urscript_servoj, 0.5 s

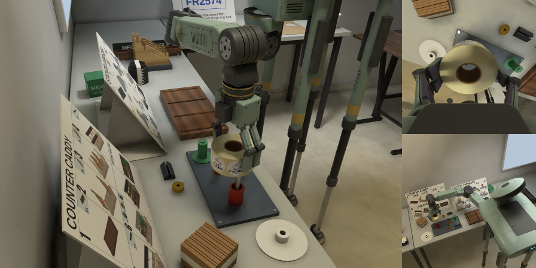R joints -20 106 -84 78 -75 99 -102, 506 504 166, -1 0 -100, 38 -93 0, 99. Torso joints 581. Base. Camera 748 1069 612, -23 -80 -55, -96 27 2
servoj([-0.3457, 1.8579, -1.4623, 1.3687, -1.3004, 1.7276, -1.7772])
rq_move(46)
set_torso([0.581])
set_base([0.000, 0.000, 0.0000])

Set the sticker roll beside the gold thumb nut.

servoj([-0.3510, 1.8129, -1.5141, 1.0905, -1.3743, 1.7310, -2.0637])
rq_move(68)
